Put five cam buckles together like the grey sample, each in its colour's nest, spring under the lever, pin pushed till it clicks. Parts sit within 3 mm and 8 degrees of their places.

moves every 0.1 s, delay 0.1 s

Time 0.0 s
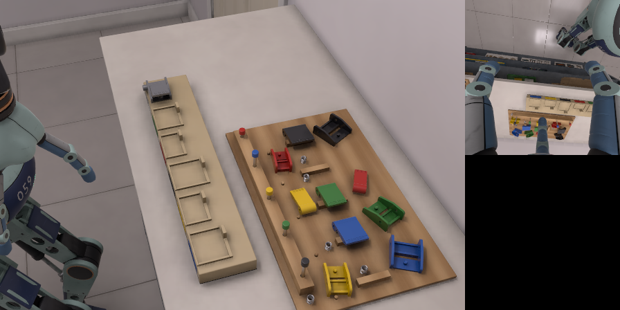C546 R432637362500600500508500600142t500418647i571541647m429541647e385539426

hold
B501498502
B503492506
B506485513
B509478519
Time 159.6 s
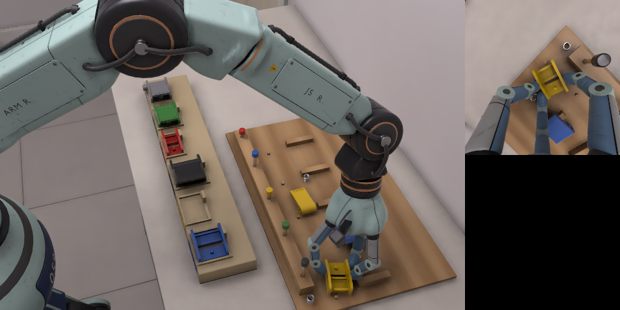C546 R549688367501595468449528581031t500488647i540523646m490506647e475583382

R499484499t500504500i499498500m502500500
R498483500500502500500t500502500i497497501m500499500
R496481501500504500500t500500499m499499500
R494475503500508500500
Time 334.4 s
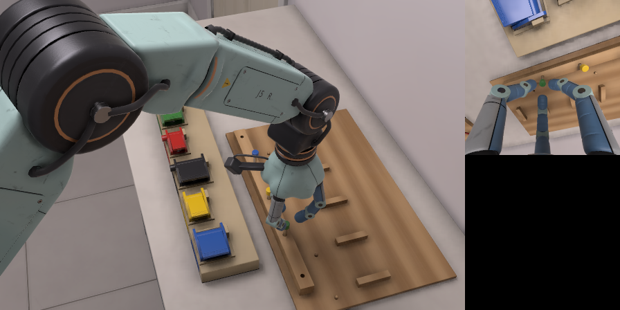C546 R523678384500600500554501584024t500480647i518510647m483510647e468568337

R499511500
R500509500
R500507500
R500506500
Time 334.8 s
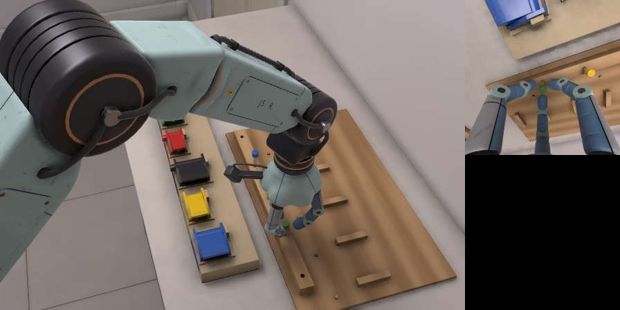C546 R523682384500600500554501584024t500480647i518510647m483510647e469569338

R500504500
R501502500
hold
hold
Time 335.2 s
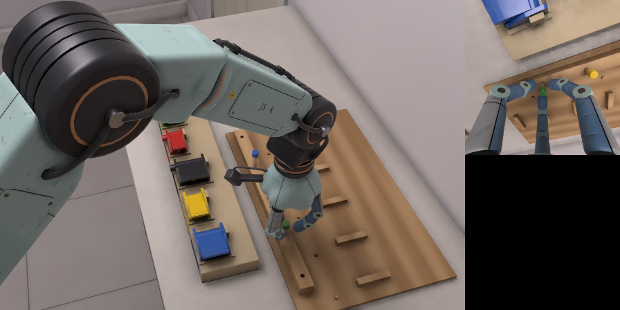C546 R523683384500600500554500584024t500480647i518510647m483510647e469570338

hold
Rt500505500i495497500m505497500
hold
Rt500505500i495497500m505497500
Rt500505500i494497499m505497499
Rt500505500i495497500m505497500
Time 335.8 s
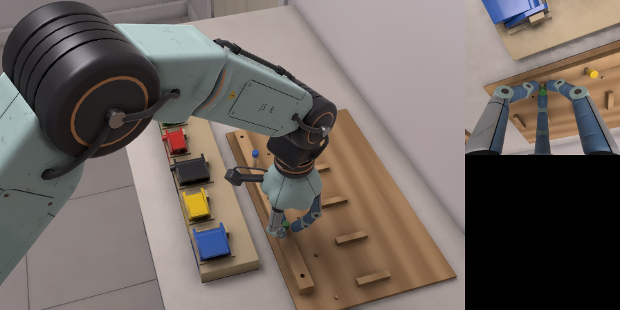C546 R523683384500600500554500584013t500486647i513507647m488507647e469570338

Rt500503500i499500500m501499500
Rt500503498i495497497m505497497
Rt500506496i491495494m509495494
Rt500508495i488493492m512493492
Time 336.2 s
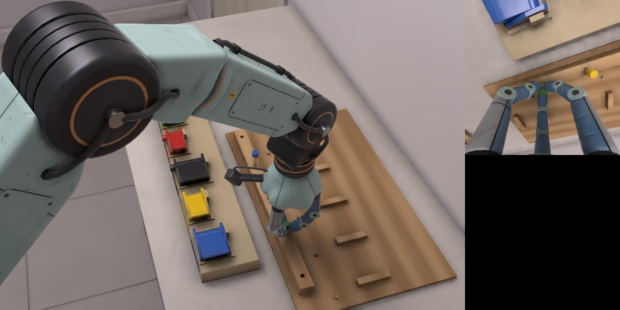C546 R523683384500600500554500584009t500487647i511506647m489506647e469570338

Ri489494493m511494493
Ri489494494
Rm510494494
hold
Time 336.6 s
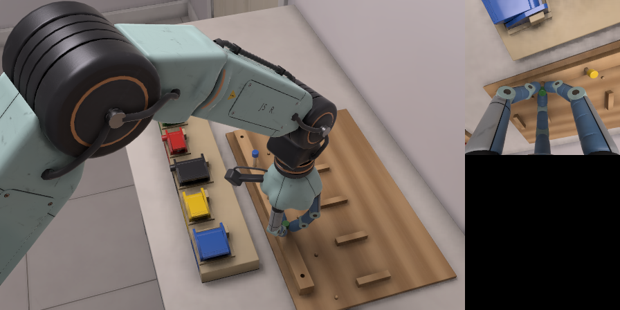C546 R523683384500600500554500584008t500488646i511506646m490506646e469570338

hold
R500499500
R500498500
R500495500
R500493500
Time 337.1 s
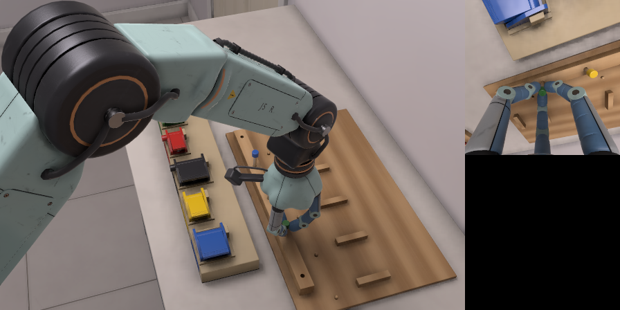C546 R523683384500600500554500584008t500488646i511506646m490506646e469569338

R500492500
R500491499
R500491499
R500491500
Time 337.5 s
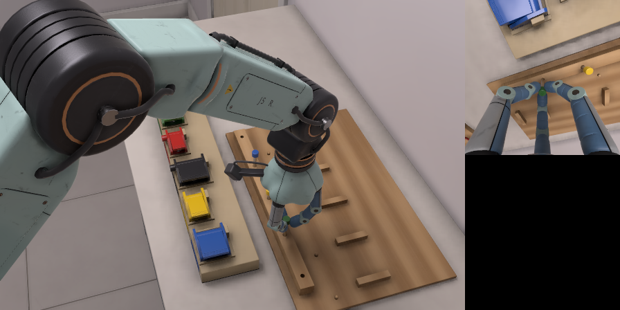C546 R523679383500600500554500584008t500488646i511506646m490506646e468568337

R499491501
R498491501499499500500
R496491502498496500500
R493490504496493500500
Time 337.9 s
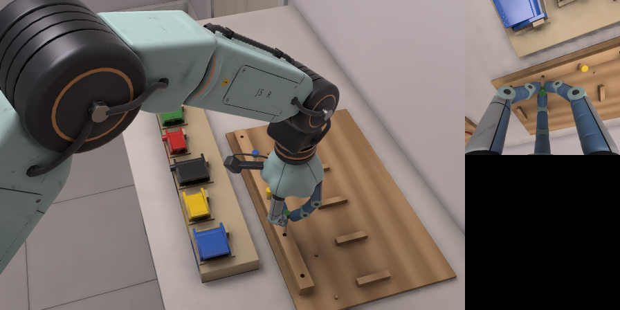C546 R523675384500600499553501585008t500488646i511506646m490506646e466566336

R490489505493490500500
R486489507490488500500
R485490508489486500500
R485491508489485500500
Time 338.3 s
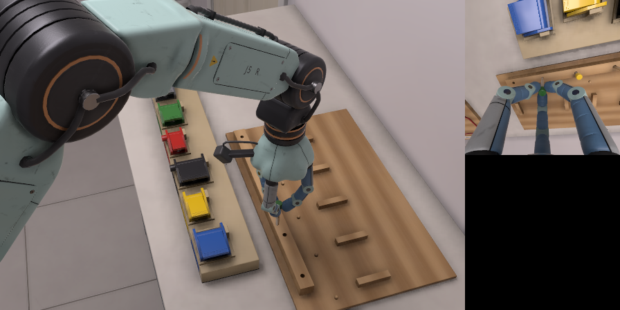C546 R518670386501599488539511591008t500488646i511506646m490506646e463566340

R486491508489485499500
R486492508489485499500t500508496m511495495
R486493509489485499500
R487494509489485498500
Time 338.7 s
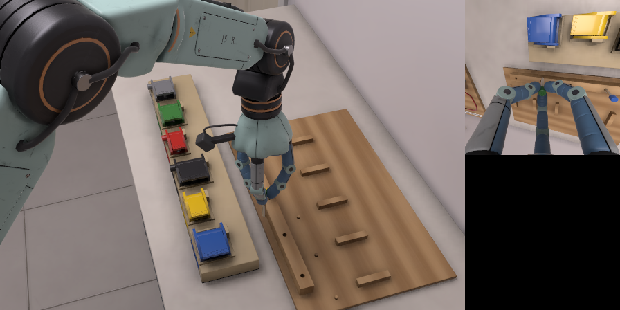C546 R512666389507596472518526595008t500488646i511506646m490506646e459567346

R487495509489485498500
R487495509489485497500
R488497510489485497500
R489499511489485497500
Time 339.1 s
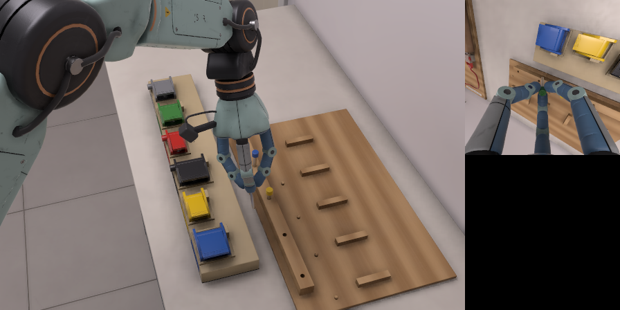C546 R506664393519590460497541591008t500488646i511506646m490506647e454568352

R490500511490485496500
R489500512490485496500
R489501513490485495500
R489503515490485495500
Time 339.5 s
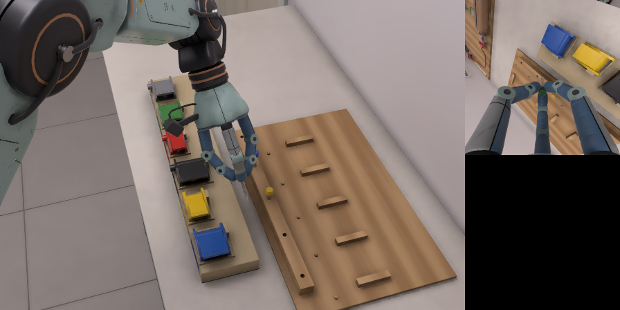C546 R502663397533581453480555581008t500488646i511506646m490506647e449571358

R489505516490485495500
R489506516490485494500
R488506516491485494500
R487506517491485493500
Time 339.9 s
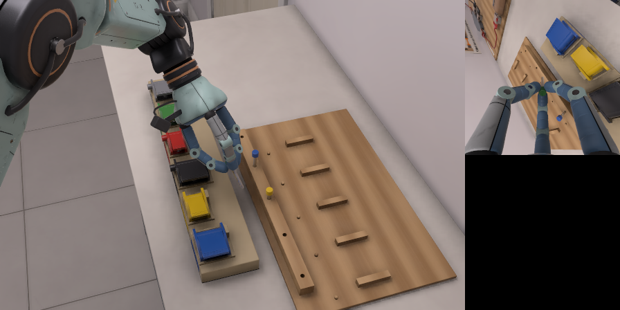C546 R498665404551570451469569565008t500488646i511506646m490506647e443575365

R487506518491485493500
R486506520492485493500
R484506521492485493500
R483507522492485492500
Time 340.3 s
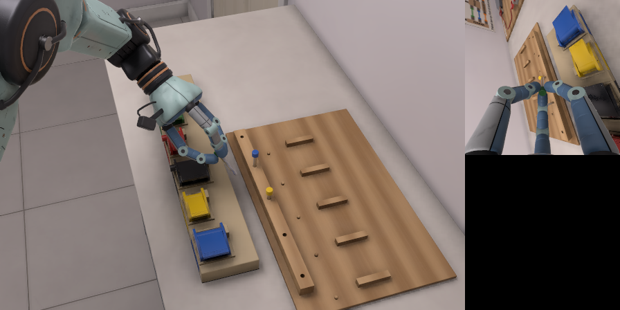C546 R492667413568558456463580548008t500488646i511506646m490506647e437580372

R482508522493485491500
R481508521493485492500
R479508522493485491500
R478508523494485491500
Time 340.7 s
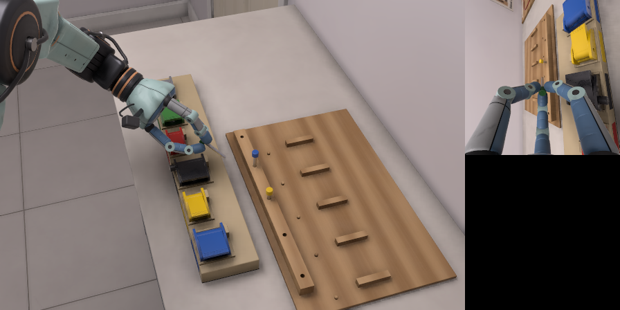C546 R485670422584544468465589530008t500488646i511506646m490506647e428587378

R476508524495485491500
R474508524495485491500
R472509525495485490500
R472509525495485490500
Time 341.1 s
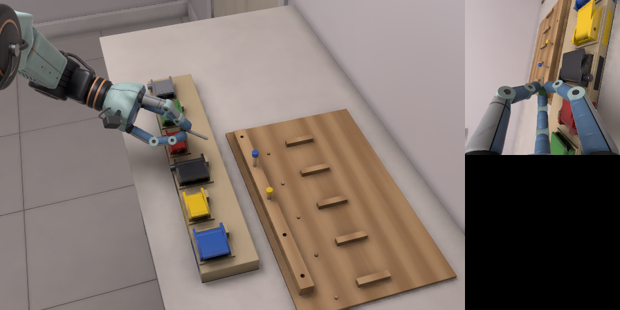C546 R474673434594530485473595516008t500488646i511506646m490506647e419594383

R471510525496484490500
R469510525497484490500
R466510523497485490500
R465511522497485490500m511494493
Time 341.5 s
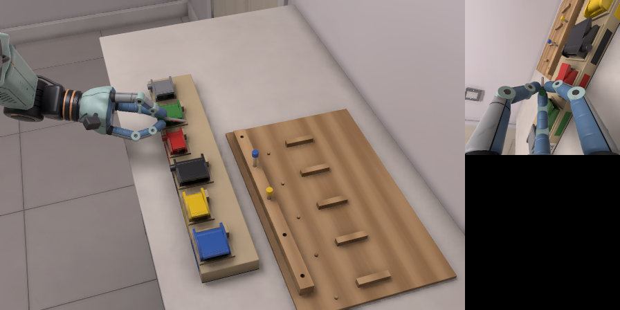C546 R461677445599514506485599505008t500488646i511506646m490506647e409603387

R467511520498486491500
R471512518499488492500
R480512513499491494500
R490512509499494496500
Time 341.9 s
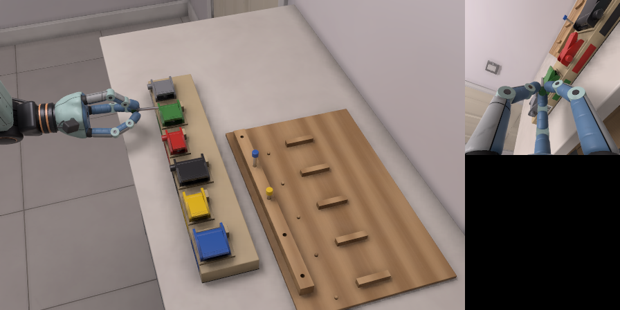C546 R447682454597502524498600501008t500488646i511506646m490506646e402612389

R497511505
R501511502
R503508500
R502504500
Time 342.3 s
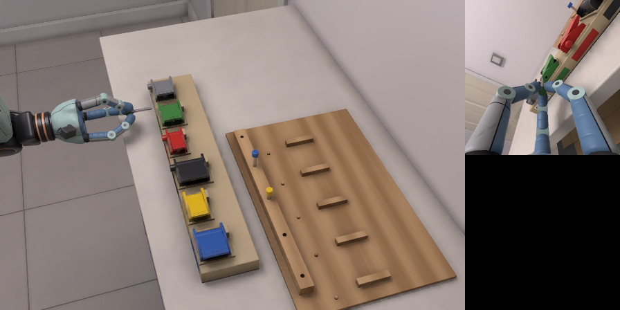C546 R446686456596500527500600500008t500488646i511506646m490506646e402617390

R501502500
hold
hold
hold
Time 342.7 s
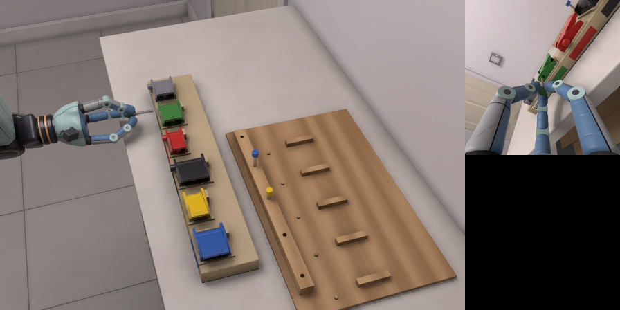C546 R446687456596500527500600500008t500488646i511506646m490506646e402617390

R501500500
R502500500
R503501500
R503502501500500499500
R503502501
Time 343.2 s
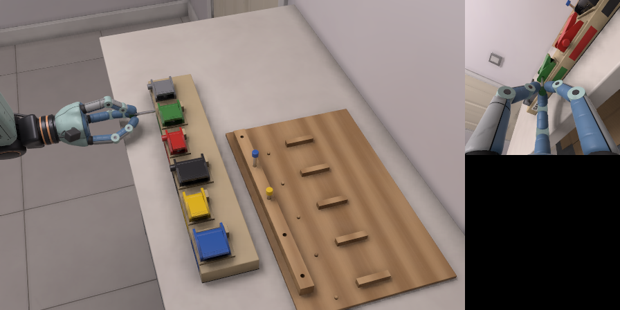C546 R447687456596500527500600500008t500488646i511506646m490506646e402618390

R503502501
Ri489493494m510494494
R502500501
hold
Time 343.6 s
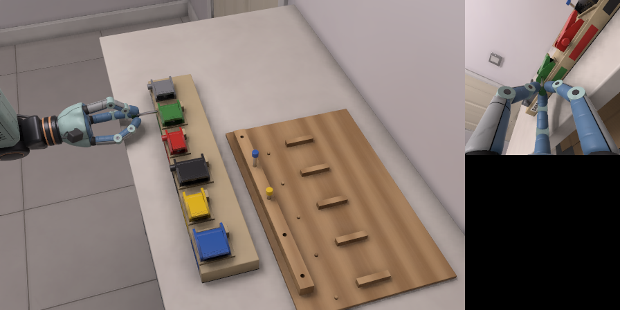C546 R448688456596499527501600500008t500488646i511505646m490506646e403618390

hold
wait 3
R501500500
R502500501
R503500501
